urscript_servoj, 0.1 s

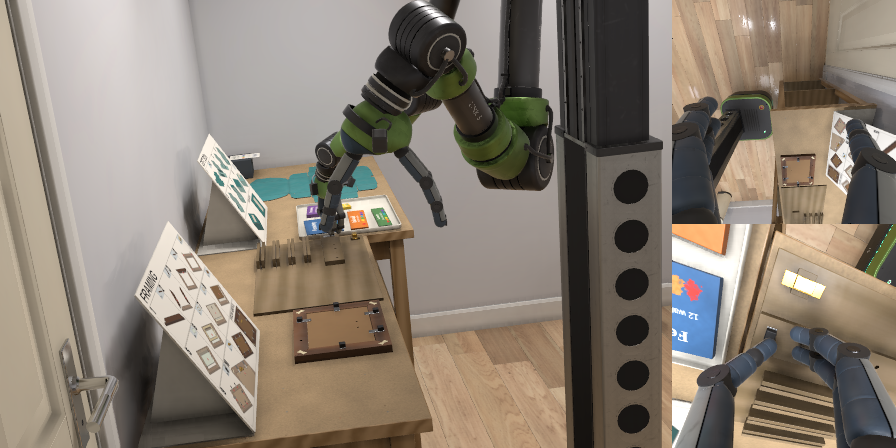R joints 52 20 49 -15 -32 -158, 400 -651 847, -2 1 -100, -44 90 2, 14, tips 0 -16 146, 12 15 147, -12 15 147. L joints 54 6 129 37 -108 137, 358 496 1192, 2 2 -100, 99 -14 2, 126, tips 0 75 145, 12 -74 147, -12 -74 147. Torso joints 828. Base. Camera 451 1565 1502, -3 -96 -28, -99 6 -11
servoj([0.9031, 0.3521, 0.8514, -0.2642, -0.5525, -2.7570]) # right
rq_move(227) # right
set_thumb([0.000, -0.016, 0.146]) # right
set_index([0.012, 0.015, 0.147]) # right
set_middle([-0.012, 0.015, 0.147]) # right
servoj([0.9492, 0.1019, 2.2490, 0.6481, -1.8789, 2.3981]) # left
rq_move(0) # left
set_thumb([0.000, 0.075, 0.145]) # left
set_index([0.012, -0.074, 0.147]) # left
set_middle([-0.012, -0.074, 0.147]) # left
set_torso([0.828])
set_base([0.000, 0.000, 0.0000])

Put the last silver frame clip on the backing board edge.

servoj([0.9278, 0.4123, 0.7500, -0.2693, -0.5120, -2.7822]) # right
rq_move(226) # right
set_middle([-0.012, 0.014, 0.147]) # right
set_base([0.000, 0.000, -0.0002])
